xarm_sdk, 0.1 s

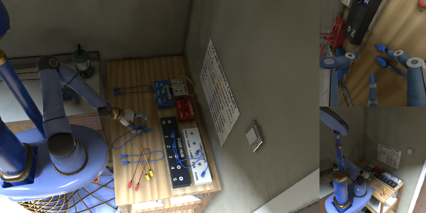R 418 210 832, 72 2 -69, -69 -1 -72, 66, tips 0 -41 147, 35 21 146, -35 20 146. Base. Camera 350 -536 2098, 12 55 -83, 99 -15 4
arm.set_servo_cartesian([417.6, 209.9, 832.2, -133.6, 0.3, -88.8])
arm.set_gripper_position(393)
arm.move_thumb(0.0, -40.8, 146.5)
arm.move_index(35.3, 20.6, 146.4)
arm.move_middle(-35.4, 20.5, 146.4)
base.move(0.0, 0.0, 0.0)

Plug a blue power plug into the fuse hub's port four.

arm.set_servo_cartesian([417.4, 209.4, 829.1, -133.8, 0.5, -88.8])
arm.set_gripper_position(395)
arm.move_thumb(0.0, -40.9, 146.5)
arm.move_index(35.4, 20.6, 146.4)
arm.move_middle(-35.0, 20.9, 146.4)
base.move(0.1, 0.1, 0.0)
